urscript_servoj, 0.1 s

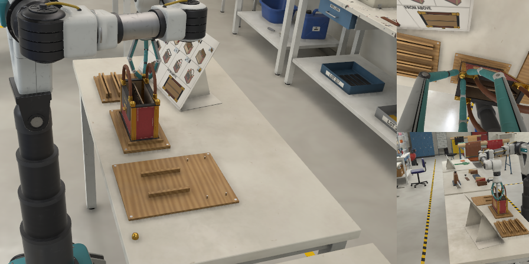R joints 87 -5 -95 77 -92 84 17, 422 217 160, 0 1 -100, -43 -90 -1, 22, tips 0 -18 199, 16 9 199, -14 8 199. Torso joints 475. Base. Camera -138 -1256 909, 41 75 -53, 90 -43 8
servoj([1.5270, -0.0808, -1.6596, 1.3456, -1.6022, 1.4718, 0.3031])
rq_move(223)
set_thumb([0.000, -0.018, 0.199])
set_index([0.016, 0.009, 0.199])
set_middle([-0.014, 0.008, 0.199])
set_torso([0.475])
set_base([0.000, 0.000, 0.0000])

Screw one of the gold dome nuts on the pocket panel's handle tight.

servoj([1.5310, -0.0844, -1.6645, 1.3420, -1.5954, 1.4716, -0.2985])
rq_move(217)
set_thumb([0.000, -0.020, 0.199])
set_index([0.017, 0.010, 0.199])
set_middle([-0.017, 0.010, 0.199])
set_base([0.000, 0.000, -0.0001])
